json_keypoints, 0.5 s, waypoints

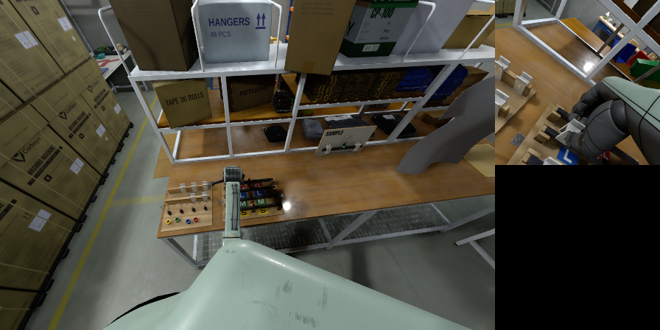R 342 -542 134, 0 1 -100, 48 -88 -1, 17, tips 20 37 148, 31 73 150, 8 73 150, -13 51 67. Base. Head -69 49. Camera 58 -73 911, 24 -61 -75, -93 -36 0
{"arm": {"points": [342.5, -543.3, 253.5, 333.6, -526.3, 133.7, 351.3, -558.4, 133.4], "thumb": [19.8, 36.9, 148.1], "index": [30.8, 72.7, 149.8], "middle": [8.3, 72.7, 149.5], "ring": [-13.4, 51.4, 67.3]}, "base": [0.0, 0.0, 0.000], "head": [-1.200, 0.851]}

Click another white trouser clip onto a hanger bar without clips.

{"arm": {"points": [339.7, -546.8, 241.9, 335.3, -535.9, 122.0, 346.1, -555.1, 121.8], "thumb": [22.0, 62.6, 139.1], "index": [29.0, 58.4, 144.9], "middle": [7.3, 59.5, 143.8], "ring": [-13.4, 50.6, 67.8]}}
